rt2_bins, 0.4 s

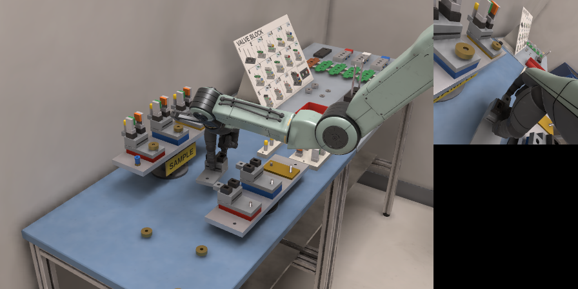R 676 -184 954, 0 -1 -100, -7 -100 1, 42, tips 19 13 149, 20 95 150, 8 54 76, -13 51 67. Base. Camera 228 1074 1763, 29 -82 -50, -94 -34 0

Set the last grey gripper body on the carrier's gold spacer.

0 120 124 185 129 127 184 196 128 128 128 128 128 128 128 128 128 128 128 128 128 128 128
